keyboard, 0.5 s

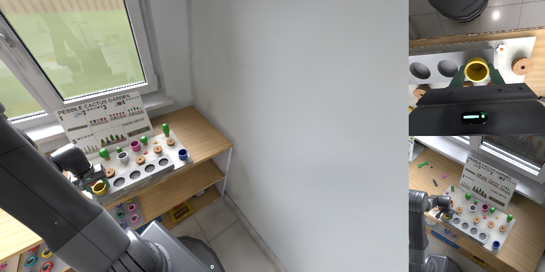R -468 641 341, 0 100 0, -85 0 -53, 53. Base. Camera 702, 0 69 73, 100 0 0

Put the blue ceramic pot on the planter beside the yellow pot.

> r22 w1 z8
